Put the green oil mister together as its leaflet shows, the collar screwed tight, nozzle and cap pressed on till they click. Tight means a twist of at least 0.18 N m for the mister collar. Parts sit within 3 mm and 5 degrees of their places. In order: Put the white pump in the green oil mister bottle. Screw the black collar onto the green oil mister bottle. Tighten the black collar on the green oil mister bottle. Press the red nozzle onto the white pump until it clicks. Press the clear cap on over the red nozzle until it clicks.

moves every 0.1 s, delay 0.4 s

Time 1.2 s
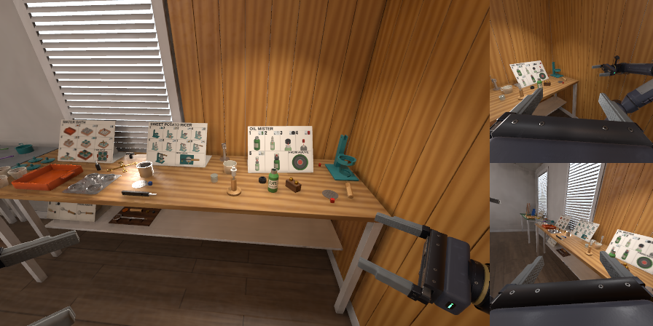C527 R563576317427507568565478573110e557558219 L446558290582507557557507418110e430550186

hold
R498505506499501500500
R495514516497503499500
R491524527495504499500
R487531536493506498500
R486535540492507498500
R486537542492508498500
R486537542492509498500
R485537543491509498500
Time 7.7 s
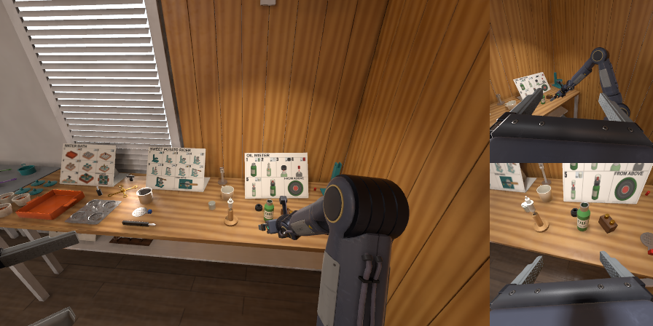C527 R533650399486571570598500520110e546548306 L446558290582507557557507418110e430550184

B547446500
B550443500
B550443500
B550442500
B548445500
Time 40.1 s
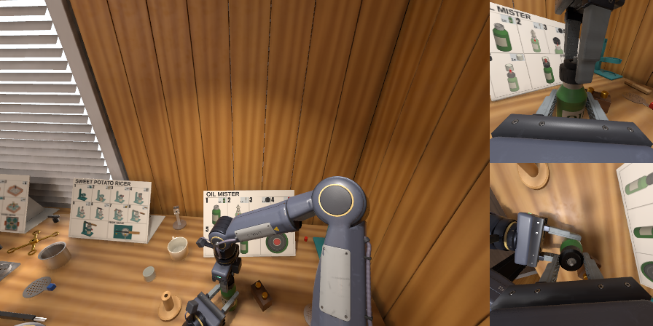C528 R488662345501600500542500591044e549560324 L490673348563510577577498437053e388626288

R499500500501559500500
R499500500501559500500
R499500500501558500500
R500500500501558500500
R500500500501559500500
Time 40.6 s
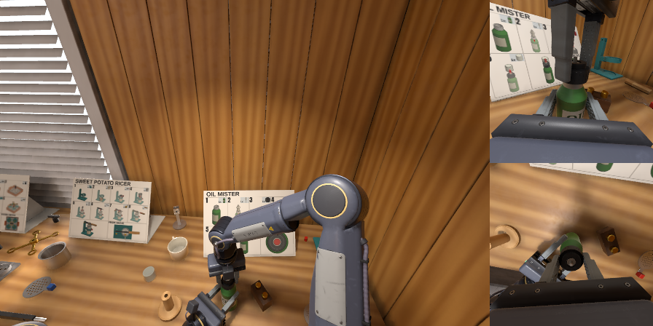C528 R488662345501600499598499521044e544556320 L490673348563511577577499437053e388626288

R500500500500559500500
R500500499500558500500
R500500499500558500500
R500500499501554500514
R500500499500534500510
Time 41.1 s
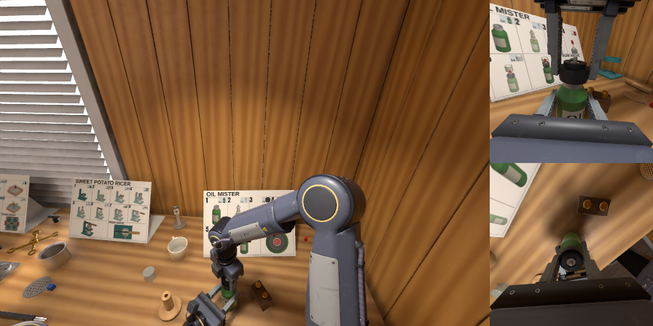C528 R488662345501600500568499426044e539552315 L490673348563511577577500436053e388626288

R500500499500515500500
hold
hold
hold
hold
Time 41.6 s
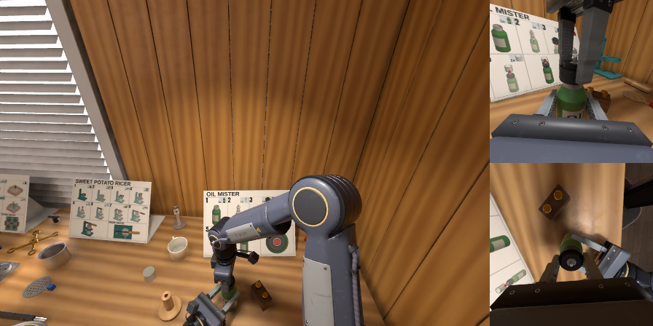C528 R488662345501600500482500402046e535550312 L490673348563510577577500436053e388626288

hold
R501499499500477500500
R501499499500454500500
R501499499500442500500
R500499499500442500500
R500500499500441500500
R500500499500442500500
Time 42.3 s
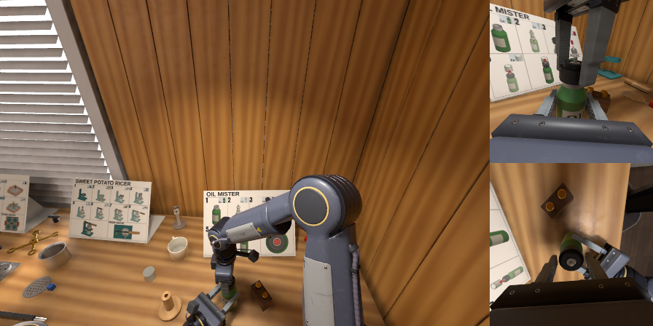C528 R488662345501600500502500400054e535550312 L490673348563510577577500436053e389626288

R500499499500443500500
R500499499500443501500
R501499499500442500500
R501500499500441500500
R500500499500443500500
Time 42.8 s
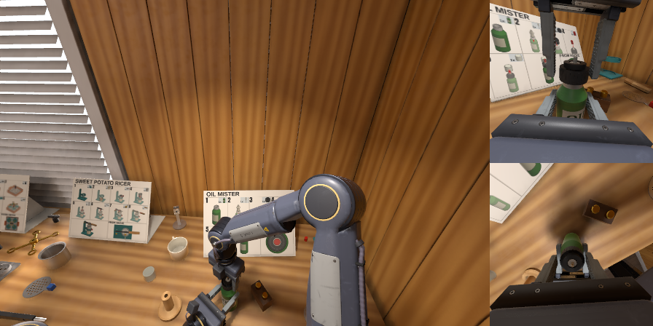C528 R487662345501600500587499450054e540553317 L490673348563511577577500436053e388626288

R500500499499442500500
R500499499500441500500
R500499499500442500500
R500499498500442500500
R500500499499441500500
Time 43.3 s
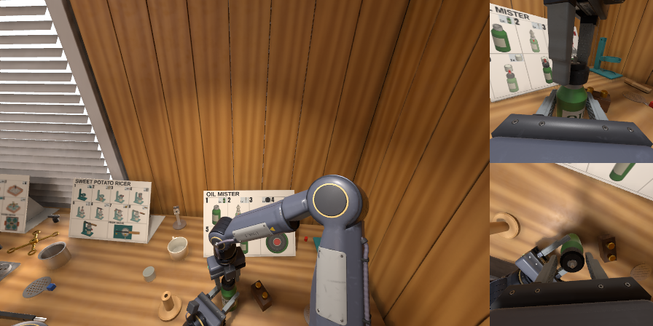C528 R488662345501600500588499548054e546557321 L490673348563511577577500436053e388626288

R501500499500441500500
R500499499500442500500
R500499499500443500500
R500499499499443500500
R500500499499442500500
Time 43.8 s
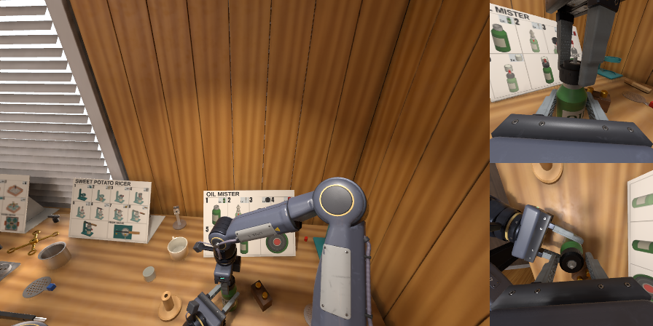C528 R487662345501600500503500600054e550562325 L490673348563511577577500436053e388626288

R500500499500441500500
R500499499500442501500
R501499499500443500500
R500500499500441500500
R500500499500442500500
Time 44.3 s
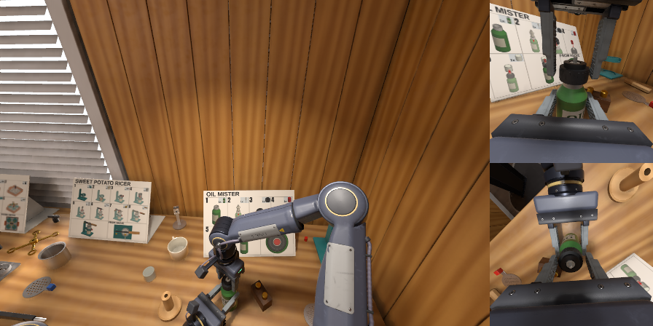C528 R487662345501600500416501554054e555567330 L490673348563511577577500436053e388626288

R500499499500442500500
R500499499500447500500
R500500499500465500500
hold
hold
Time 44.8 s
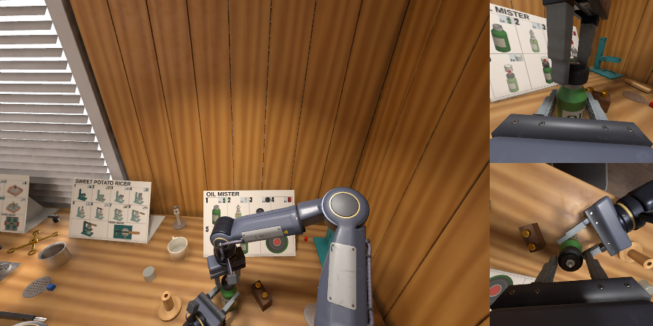C528 R488662345500600500410500456054e559575334 L490673348563511577577500436053e388626288

R500499498500500499483
hold
R500499499500500500500
hold
hold
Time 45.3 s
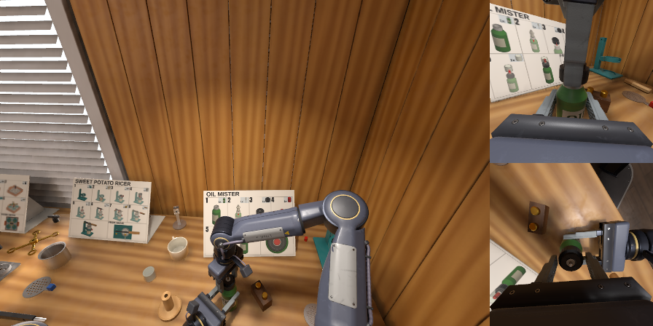C528 R487662345500600500435500424054e561578336 L490673348563511577577500436053e388626288

hold
R500499498500500500492
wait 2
R500500499500523500500
R500500499500546500500
R500500499501557500500
R499500498501558500500
R499500498500558500500e494489494
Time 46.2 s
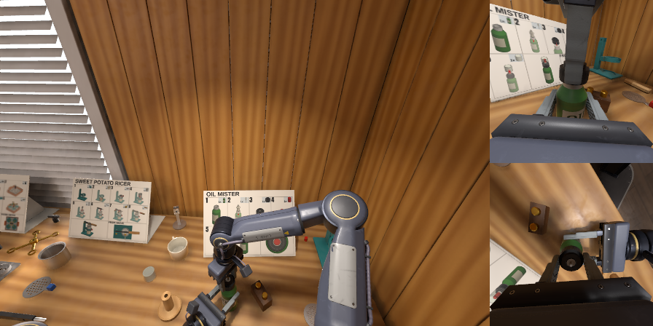C528 R488662345501600500435500424044e561578336 L490673348563510577577500436053e388626288

R499500498500558501500
R499500499500557501500
R499500498500558500500
R499500499500559500500
R499500498501558501500
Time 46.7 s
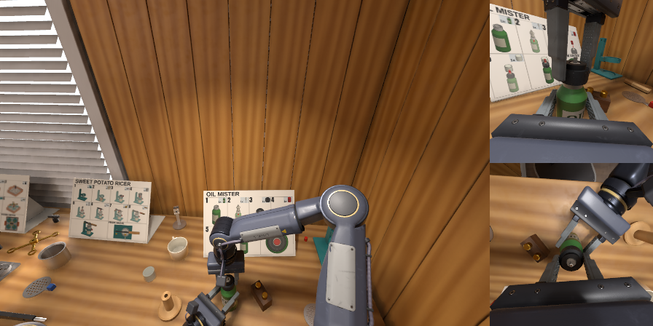C528 R488662345501600500400501506044e557571333 L490673348563510577577500436053e388626288

R499500499501559501500
R498500499500558500500
R498500499500557500500
R498500499500558500500
R499500499501558501500
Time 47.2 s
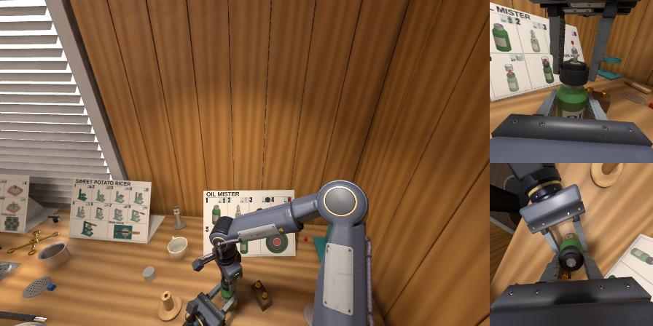C528 R488662345501600500453501588044e554565328 L490673348563510577577499436053e388626288

R499500499501558501500
R499500499500558500500
R498500500500558500500
R499500500500558500500
R499500500501558500500
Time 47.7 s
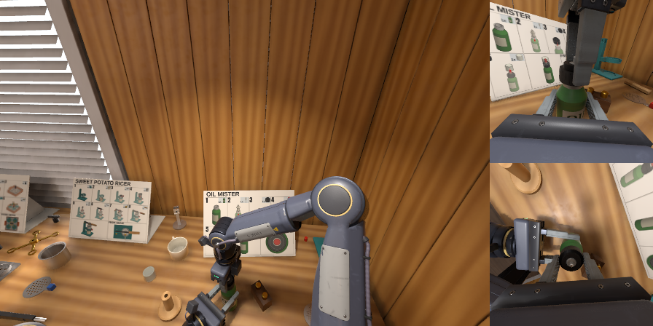C528 R488662345501600500542500591044e549559324 L490673348563510577577499437053e388626288

R499500500501558500500
R499500500501558500500
R500500500501557500500
R500500500501558500500
R500500499501558500500
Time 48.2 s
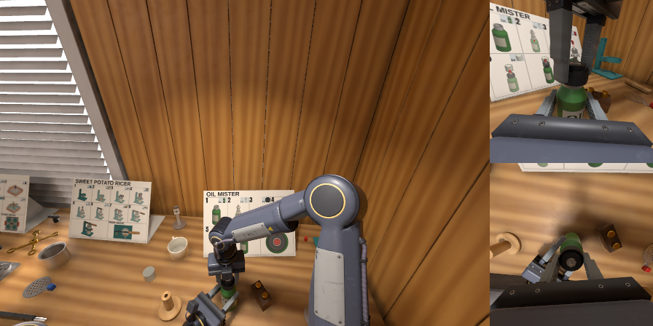C528 R488662345501600499600499500044e543555319 L490673348563511577577499436053e388626288

R500500499501557500500
R500500499500558500500
R500500499500554500514
R500500499500535500510
R500500499500514500500
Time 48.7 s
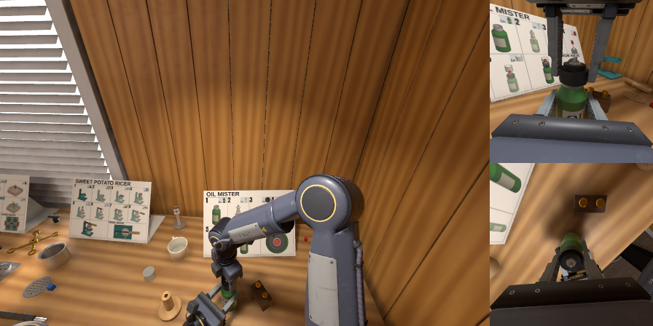C528 R488663345501600500552499414044e538552315 L490673348563510577577500436053e388626288

hold
hold
hold
hold
hold
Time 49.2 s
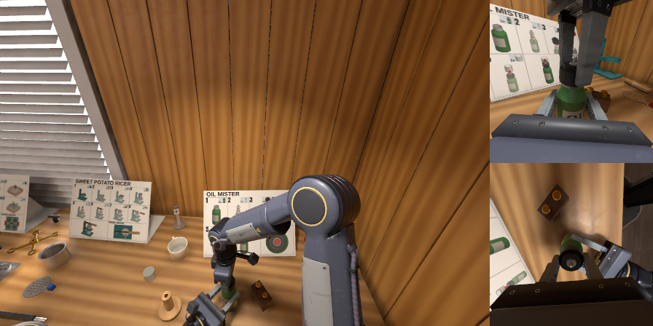C528 R488663345501600500482500402044e534550312 L490673348563510577577500436053e388626288

R501499499500477500500
R501499499500454500500
R500499499500442500500
R500499499500442500500
R500499499500442501500
R500500499500441501500
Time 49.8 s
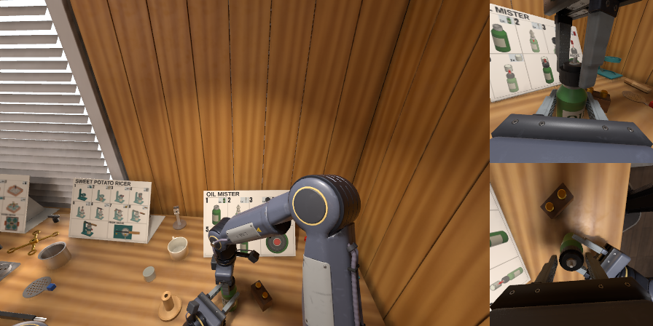C528 R488663345501600499501499400054e535551313 L490673348563510577577500436053e389626288

R501500499500441500500
R500500499500441500500
R500499499500443500500
R500499499500442500500
R500499499500441500500
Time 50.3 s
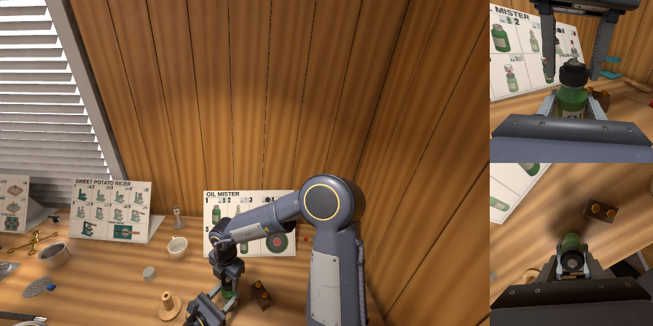C528 R487663345500600500587500450054e541554317 L490673348563511577577500436053e388626288

R500500499500441500500
R500500499500442500500
R501500498500442500500
R501499498499442500500
R500499499499442500500
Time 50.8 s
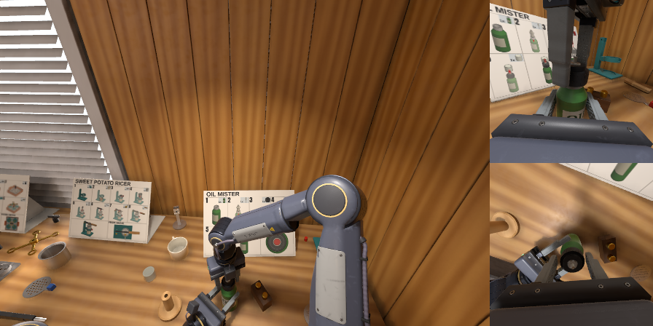C528 R487663345501600500588499548054e546557322 L490673348563511577577500436053e388626288

R500499500500441500500
R500500499500443501500
R501500499500442500500
R500499499500441500500
R500499499500441500500
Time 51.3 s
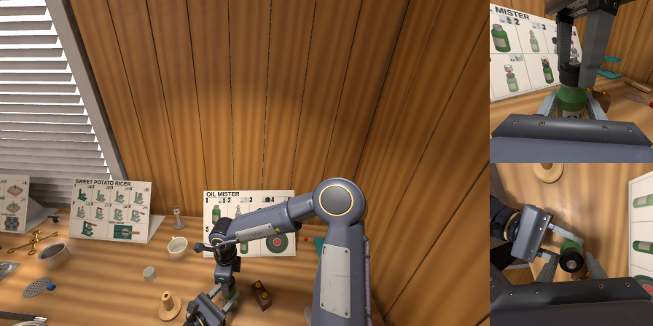C528 R487663345501600500504500600054e551562326 L490673348563511577577500436053e388626288

R500499499500443500500
R500500498499442500500
R500500499499442500500
R500500499500441500500
R500499499500442500500
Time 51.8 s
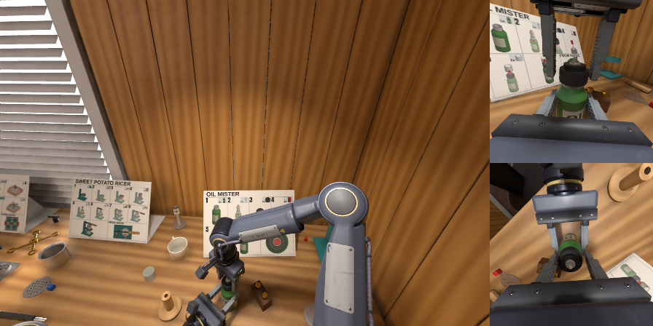C528 R488663345500600500416500555054e555568330 L490673348563511577577500436053e388626288

R500499499500442500500
R500499499500446500500
R501500499500465500500
hold
hold
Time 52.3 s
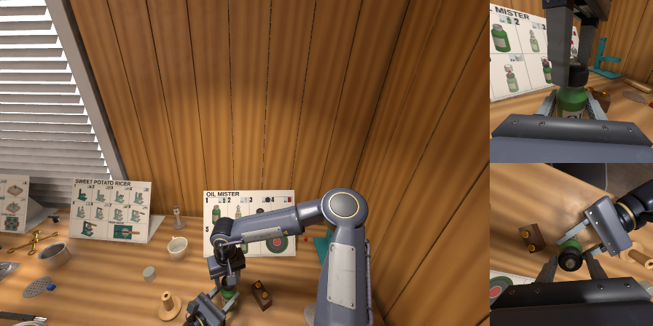C528 R487663345500600499406500466054e559575335 L490673348563511577577500436053e388626288

R500499498501500500483
hold
hold
hold
hold
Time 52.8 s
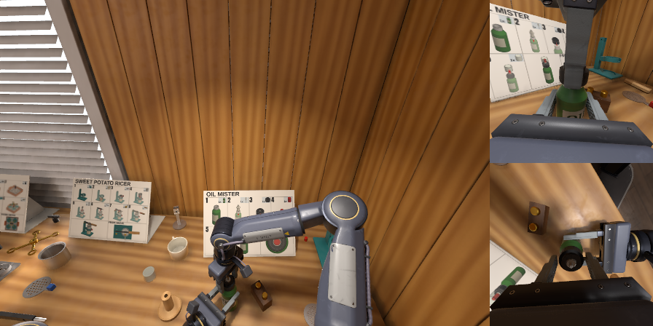C528 R488663345500600499435500424054e561579337 L490673348563511577577500436053e388626288

hold
hold
R499499499500500500492
hold
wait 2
R500499499500522500500
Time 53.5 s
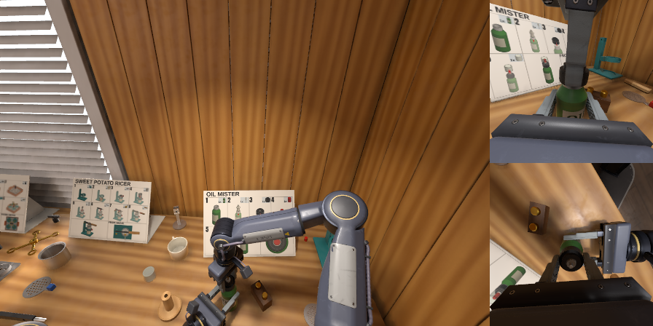C528 R488663345501600500436500423044e561579336 L490673348563511577577500436053e388626288

R500500499500544500500
R500500499500556500500
R499500498500555501500
R499500498500556501500
R499500498500556501500
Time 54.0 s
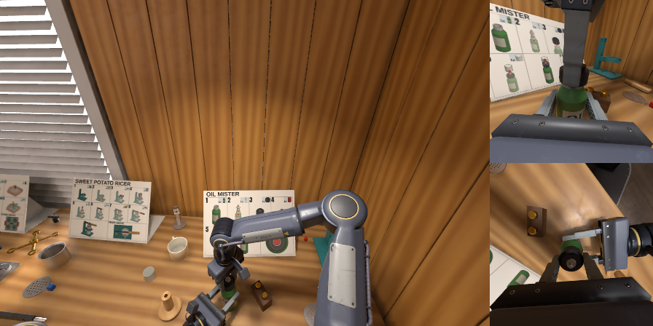C528 R488663345501600500422501438044e560578336 L490673348563511577577500436053e388626288

R499500499500555500500
R499500499500555501500
R499500499500555501500
R499500499501556501500
R498500499501557500500
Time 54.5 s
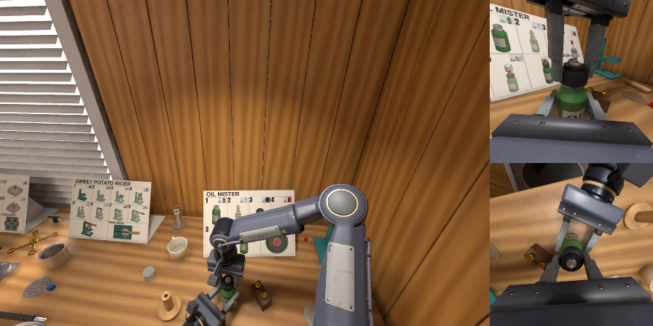C528 R488663345501600500405501531044e557571332 L490673348563510577577500436053e388626288

R498500499501556500500
R499500499500556500500
R499500499501555501500
R499500499501555501500
R499500499501556500500
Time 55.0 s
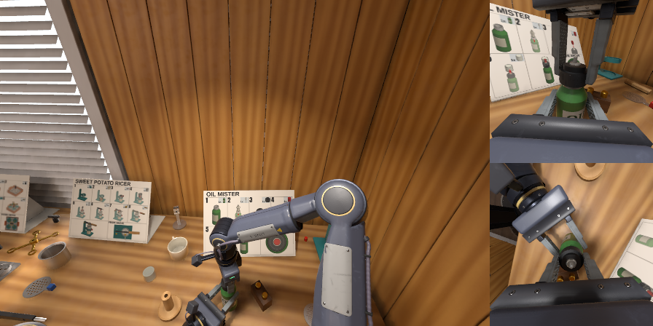C528 R488663345501600500473501596044e552564328 L490673348563510577577499436053e388626288

R499500499500555500500
R499500499500557500500
R499500499500556500500
R499500500500556500500
R499500500501555500500
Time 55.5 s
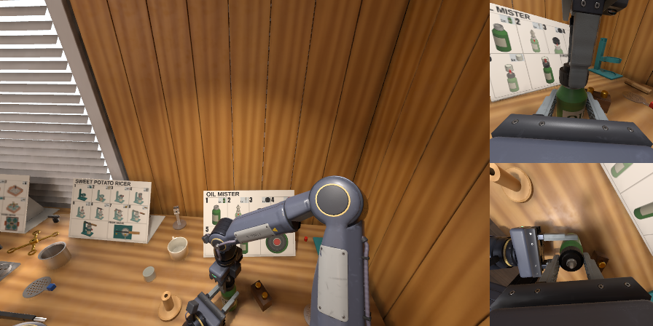C528 R488663345501600500565500576044e548559323 L490673348563510577577499436053e388626288

R499500500501557500500
R499500499501556500500
R499500499500553500500
R500500499500546500500
R500500500500536500500
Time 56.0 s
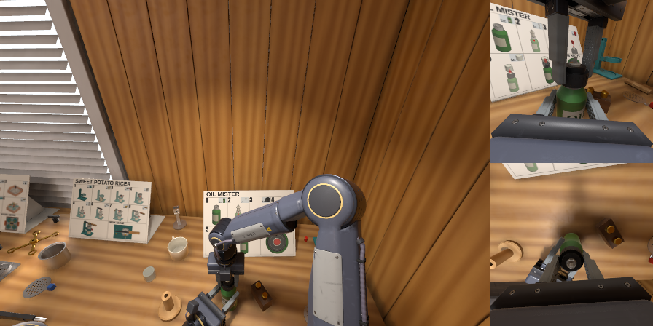C528 R488663345501600500599499487044e543555320 L490673348563510577577499436053e388626288

R500500499501531500500
R500499499501529500500
R499499499501519500504
R499499500500509500500
hold
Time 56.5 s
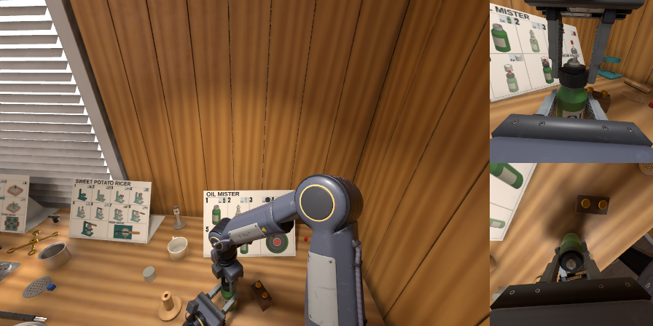C528 R488663345501600499560499420043e539553316 L490673348564510576577499436053e388626288

hold
hold
hold
R500499500500501501514 L500499499501499500521
R500499500500501501510
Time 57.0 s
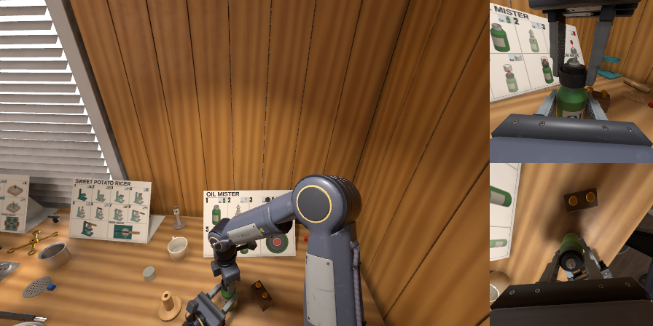C528 R488663345501600499542499409044e537552315 L490673348564511576577499436053e388626288

R501500499500500500500 L500499499
hold
hold
hold
hold
hold
